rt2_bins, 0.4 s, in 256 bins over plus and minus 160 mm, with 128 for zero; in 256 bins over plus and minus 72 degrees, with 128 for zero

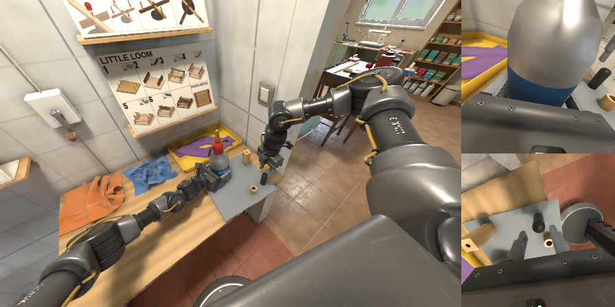R 483 -349 112, 0 0 -100, -99 -17 0, 46. L 615 -175 65, 46 -87 -17, -89 -46 0, 92. Base. Head -22 45. Camera 125 -30 668, 66 -26 -70, -37 -93 0

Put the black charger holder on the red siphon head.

0 126 128 121 128 128 128 149 128 128 128 128 128 128 70 128 128 128 128 128
